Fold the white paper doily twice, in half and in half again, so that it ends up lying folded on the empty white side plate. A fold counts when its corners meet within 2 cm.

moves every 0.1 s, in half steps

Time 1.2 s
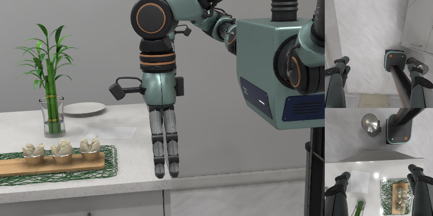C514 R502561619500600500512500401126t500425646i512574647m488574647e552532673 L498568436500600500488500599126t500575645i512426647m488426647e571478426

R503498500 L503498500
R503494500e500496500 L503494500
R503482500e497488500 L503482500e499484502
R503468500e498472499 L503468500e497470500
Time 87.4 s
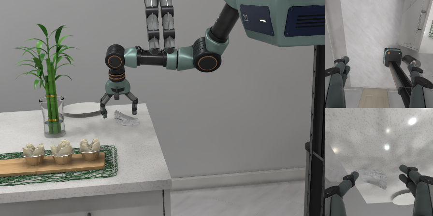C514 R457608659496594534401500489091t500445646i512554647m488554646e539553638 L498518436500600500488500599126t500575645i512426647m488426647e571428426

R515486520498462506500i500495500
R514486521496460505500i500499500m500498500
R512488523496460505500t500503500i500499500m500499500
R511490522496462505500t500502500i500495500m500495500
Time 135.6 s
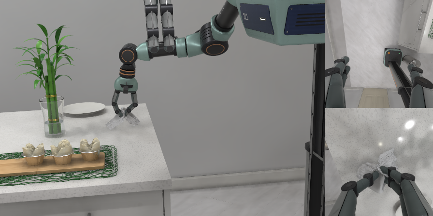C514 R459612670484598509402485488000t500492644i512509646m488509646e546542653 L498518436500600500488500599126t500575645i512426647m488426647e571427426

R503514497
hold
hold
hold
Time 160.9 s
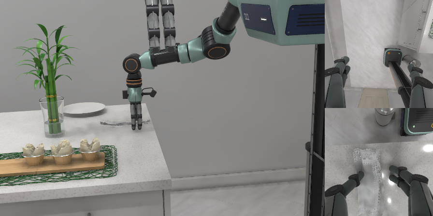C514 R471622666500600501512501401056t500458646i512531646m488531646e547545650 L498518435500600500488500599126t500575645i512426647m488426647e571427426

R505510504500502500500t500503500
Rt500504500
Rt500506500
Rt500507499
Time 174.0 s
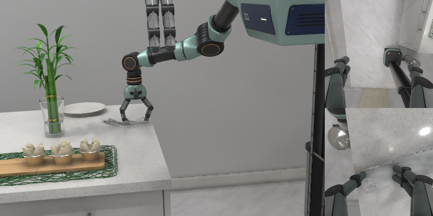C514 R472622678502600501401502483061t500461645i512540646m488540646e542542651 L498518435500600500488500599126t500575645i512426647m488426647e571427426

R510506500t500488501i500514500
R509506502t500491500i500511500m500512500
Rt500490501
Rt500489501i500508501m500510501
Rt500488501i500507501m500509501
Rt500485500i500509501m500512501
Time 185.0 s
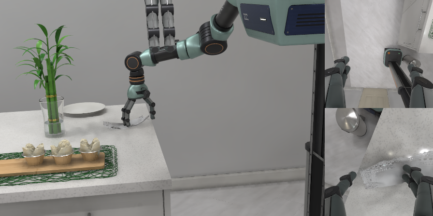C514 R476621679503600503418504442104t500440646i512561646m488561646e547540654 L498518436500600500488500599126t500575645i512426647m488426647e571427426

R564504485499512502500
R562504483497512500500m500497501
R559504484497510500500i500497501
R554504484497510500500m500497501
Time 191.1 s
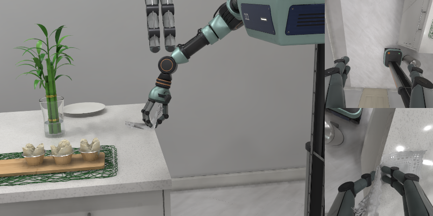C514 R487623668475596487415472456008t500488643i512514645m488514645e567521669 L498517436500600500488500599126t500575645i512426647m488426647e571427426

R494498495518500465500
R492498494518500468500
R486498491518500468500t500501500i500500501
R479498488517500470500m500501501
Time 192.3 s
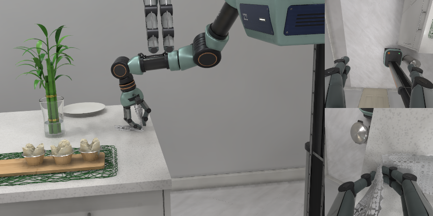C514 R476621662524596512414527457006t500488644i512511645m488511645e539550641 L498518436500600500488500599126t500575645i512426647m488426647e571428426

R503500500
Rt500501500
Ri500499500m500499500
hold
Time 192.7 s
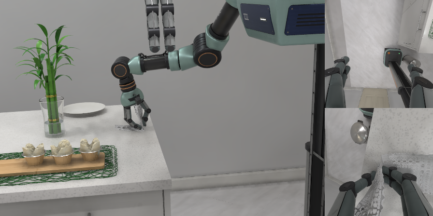C514 R476621662524596512414527457005t500488645i512510645m488511645e538550640 L498518436500600500488500599126t500575645i512426647m488426647e571427426

R507500503499500504500t500499500i500502501m500501501
R517498508495500509500t500498500i500503501m500503501
R521498512494500513500t500488501i500513501m500512501
R523500513492500517500t500493501i500506501m500506501
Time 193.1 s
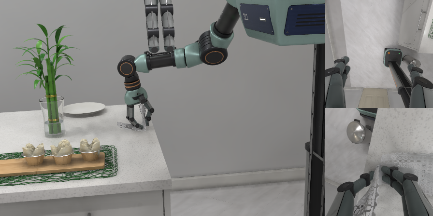C514 R478621663517598510412520456017t500481645i512515646m488516646e544549645 L498518436500600500488500599126t500575645i512426647m488426647e571427426

R522500510490500515500t500490501i500513501m500512501
R522502510491500514500t500498500i500508501m500507501
R518502509495500509500t500491500i500517500m500516500
R517502508496500505500t500485500i500524499m500524499
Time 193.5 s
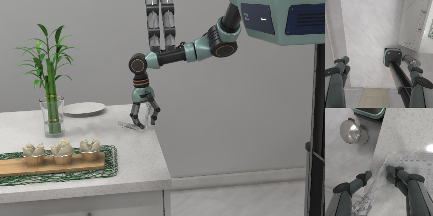C514 R482621665509600505411510455036t500474646i512527646m488527646e553543653 L498517436500600500488500599126t500575645i512426647m488426647e571427426

R512500504497500503500t500481500i500529498m500529498
R506496502i500526498m500526498
R503494503i500518498m500518498
R502490501i500503500m500503500
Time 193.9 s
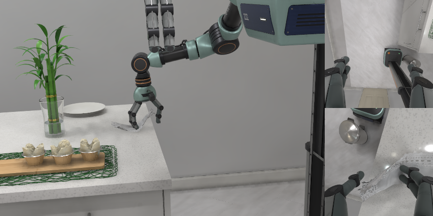C514 R483621666507600504411508455080t500457646i512555644m488555644e555541655 L498517436500600500488500599126t500575645i512426647m488426647e571427426

R501486498i500491502m500491502
R504482498i500488502m500488502
R504478498i500490502m500490502
R503474500
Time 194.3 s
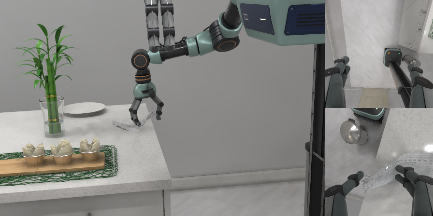C514 R483617665507600504411509455069t500457646i512544647m488544647e556539657 L498517436500600500488500599126t500575645i512426647m488426647e571427426

R503482500
R502492501m500499500
Ri500499500
hold
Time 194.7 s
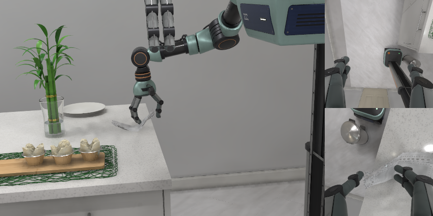C514 R483615666508600504411509455068t500457646i512542647m488542647e556538658 L498517436500600500488500599126t500575645i512426647m488426647e571427426

hold
R500496513499498502500t500495500i500505500m500506500
R498494524497496503500m500505500
R495500519499498504500t500488500i500512500m500512500
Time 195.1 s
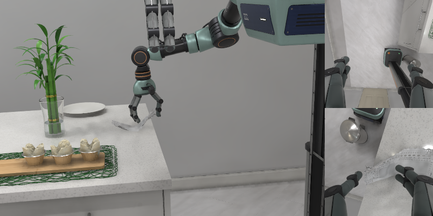C514 R482615669506600503412507453076t500453646i512546647m488546647e555536659 L498517436500600500488500599126t500575645i512426647m488426647e571427426

R495508503499500504500t500496500i500504500m500504500
R497514497t500490500i500510500m500510500
R501516498499500502500t500491500i500510500m500509500
R504518498
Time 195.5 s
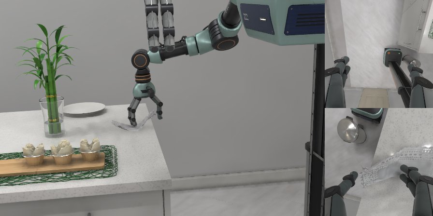C514 R482618669505600502412505453099t500441646i512558647m488557647e555538658 L498517436500600500488500599126t500575645i512426647m488426647e571427426

R503516500
R503514500
R501512498
hold
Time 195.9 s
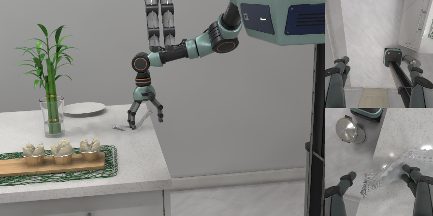C514 R481621669504600502412504453103t500439646i512560647m488560647e554540656 L498517436500600500488500599126t500575645i512426647m488426647e571427426

Ri500500499
Rm500501499
hold
R504502501
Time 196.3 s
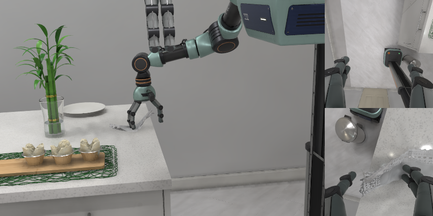C514 R481621669504600502412504453104t500439646i512561646m488560646e555540656 L498518436500600500488500599126t500575645i512426647m488426647e571427426

hold
Rm500501500
R509502502500500500500
R516506505497500503500m500501501
R532508511494500511500i500499501
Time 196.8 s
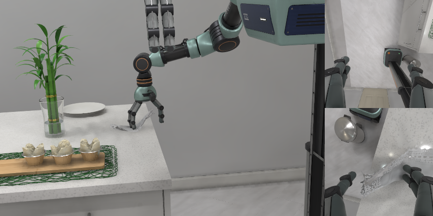C514 R482622669502600501412502453106t500439646i512562646m488562646e556539657 L498518436500600500488500599126t500575645i512426647m488426647e571427426

R549512516492500517500
R559516519488500521500m500497501
R559518519486500524500i500497501m500496501
R551518516483500527500i500496501m500495501
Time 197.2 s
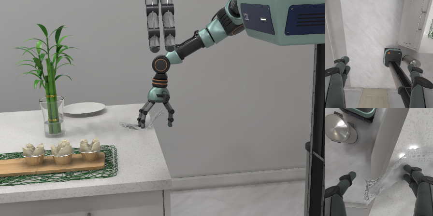C514 R492625672486599493413484453107t500439646i512563646m488564646e566523668 L499517436500600500488500599126t500575645i512426647m488426647e571427426

R540520511482500529500
R525520507482500532500i500496501m500495501
R512520504483500530500i500496501m500495501
R502514501487502526500t500508499i500494500m500494500
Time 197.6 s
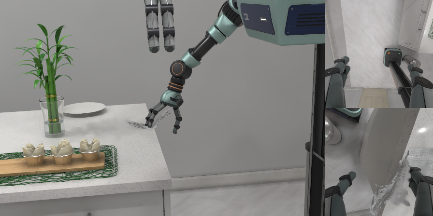C514 R496629673464591481420459457106t500439646i512561647m488562646e572519669 L498518436500600500488500599126t500575645i512426647m488426647e571427426

R493506497491502518500t500505499i500493500m500492500
R487498494495500509500t500509499i500488500m500487500
R486492491t500507500i500488500m500487500
R488490490i500488500m500486500
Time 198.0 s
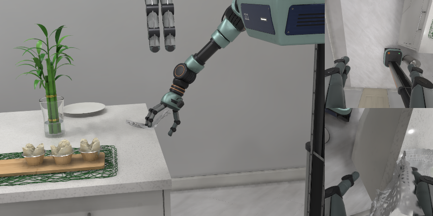C514 R494629672456587477424450459086t500448645i512551646m488552646e573522668 L498517436500600500488500599126t500575645i512426647m488426647e571427426

R488488490500500500500t500505500i500488500m500487500
R486488491t500505500i500488500m500487500
R488488493503500497500t500507500i500488500m500488500
R489486491505500491500t500508500i500488500m500488500
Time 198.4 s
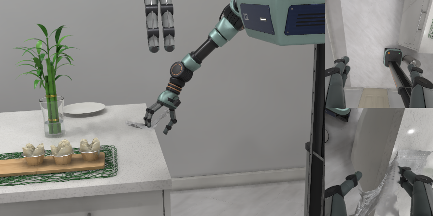C514 R490627670457587477423451459066t500454645i512537646m488537646e572521668 L498517436500600500488500599126t500575645i512426647m488426647e571427426

R490486490507500485500t500508500i500488500m500488500
R492488491510500478500t500512500i500488500m500489500
R492488494514500473500t500512500i500488500m500489500
R494490495515500471500t500512500i500488500m500489500
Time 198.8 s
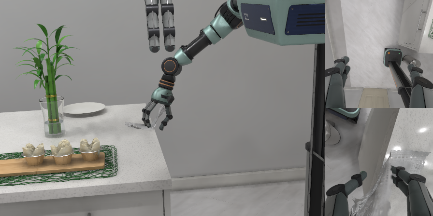C514 R488624669470594484417466456041t500467645i512525647m488525646e568520669 L498517436500600500488500599126t500575645i512426647m488426647e571427426

R497494495515500471500t500512500i500493500m500491500
R500498497512500479500t500512500i500494500m500495500
R503502500506500489500t500508500i500497500m500499500
R506504502t500504499i500493499m500495499
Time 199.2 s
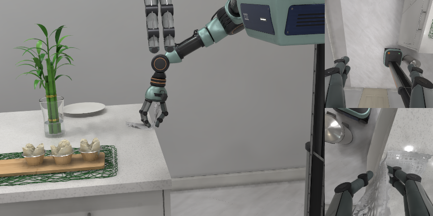C514 R487623668484598492413482454021t500480645i512520647m488518646e565525667 L498518435500600500488500599126t500575645i512426647m488426647e571427426

Rt500507497i500489497m500490498
Rt500510495i500486496m500487496
Rm500490497
Rt500507498i500493498m500492498
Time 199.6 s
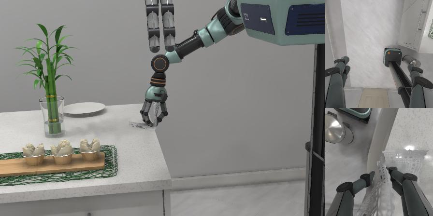C514 R487623669484598492413482454004t500488642i512509644m488510644e565526667 L498518436500600500488500599126t500575645i512426647m488426647e571427426

hold
Ri500496499
R506504499500500497500t500502500i500498500m500496499
R503502497503500490500
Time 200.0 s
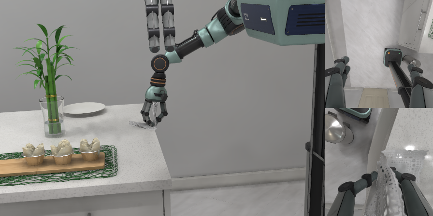C514 R487623669484599493413483454001t500490642i512507644m488508644e565526666 L498518436500600500488500599126t500575645i512426647m488426647e571427426

R499500494509500482500t500501500
R495498493513500474500
R489496491515500471500t500501500m500498500
R484496487515500471500i500498500
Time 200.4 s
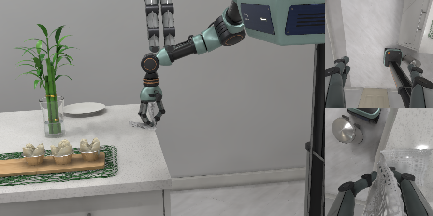C514 R486622669499600500411499454000t500490642i512507644m488506644e560536660 L498517436500600500488500599126t500575645i512426647m488426647e571427426

R478498482514500473500
R471498479513498474500i500498500m500498500
R468496476513498474500t500502500i500498500
R463496475513500474500
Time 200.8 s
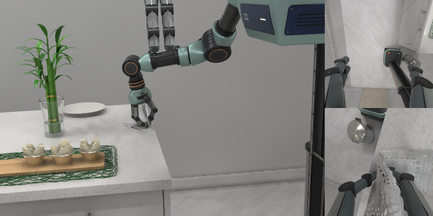C514 R480622665520597511414523455000t500490643i512506644m488505644e545548646 L498517436500600500488500599126t500575645i512426647m488426647e571427426

R463498475514500476500i500498500m500498500
R472498480512498479500t500503499i500497499m500497499
R483496486509498482500
R495496493506500489500i500497499
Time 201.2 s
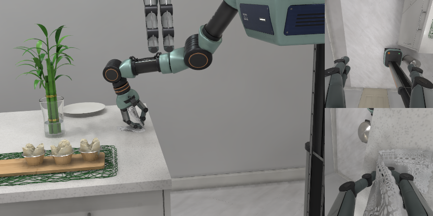C514 R474621662536592519419540457000t500490643i512505645m488505645e529550633 L498518436500600500488500599126t500575645i512426647m488426647e571427426

hold
hold
Rt500504499m500497499
hold
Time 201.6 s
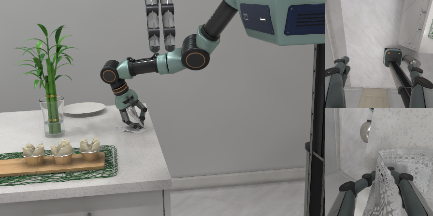C514 R474621662537591520420542458000t500490643i512505645m488505645e528550632 L498517436500600500488500599126t500575645i512426647m488426647e571428426

Rt500503499
R506498502498500506500t500501500i500501500m500501500
R512496504493500512500t500495501i500508501m500508501
R517494508491500518500t500490502i500514502m500514502
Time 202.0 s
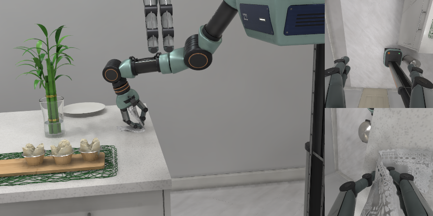C514 R475621662533593518418538457001t500489644i512507645m488507645e532551635 L498518436500600500488500599126t500575645i512426647m488426647e571427426

R518496509489500520500t500492502i500510501m500510501
R520498511489500520500t500487501i500514501m500514501
R520498511488500521500t500495500i500506500m500506500
R521500509488500521500t500489500i500514500m500512500
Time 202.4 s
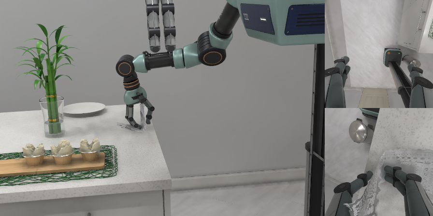C514 R478621664519598511414522455027t500477645i512521646m488521647e544548645 L498517436500600500488500599126t500575645i512426647m488426647e571428426

R521502509489500520500t500496500i500508500m500505500
R520502511489500517500t500489500i500514500m500512500
R520504511489500517500t500496500i500508500m500507500
R522504510490500515500t500489500i500515500m500515500
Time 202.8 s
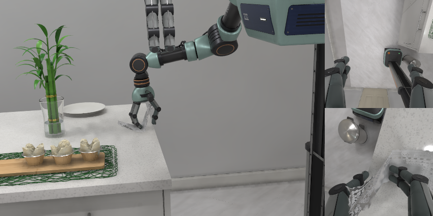C514 R482621666505600503412506453047t500468645i512533646m488531646e555541655 L498517436500600500488500599126t500575645i512426647m488426647e571427426

R521504509493500512500t500495500i500509500m500510500
R517506508494500511500t500488500i500516499m500517499
R513504506497500507500t500483500i500523498m500523498
R507502503497500503500t500482500i500526498m500526498
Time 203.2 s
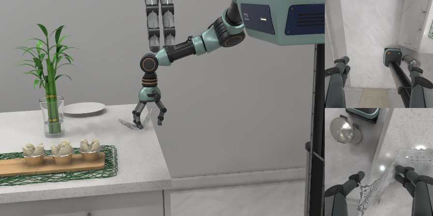C514 R485622667497600499412497453076t500456646i512549646m488548646e561535661 L498517436500600500488500599126t500575645i512426647m488426647e571427426

Ri500516499m500521497
Ri500500501m500502501
Ri500492502m500492502
hold
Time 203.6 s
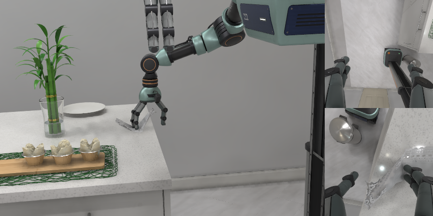C514 R485623667497600498412496453100t500444646i512561646m488562645e561535661 L498518436500600500488500599126t500575645i512426647m488426647e571427426

Ri500495501
Ri500497500m500496500
Ri500497500m500497500
Rm500497500
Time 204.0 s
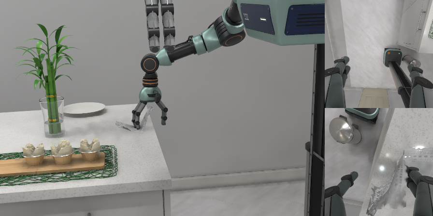C514 R485622667497600498412496453095t500443646i512556647m488556646e561535661 L498517436500600500488500599126t500575645i512426647m488426647e571427426

R500496497t500499500i500500501m500499501
R494492495i500501500
R492486494t500495500i500505500m500505501
R493484492m500505500
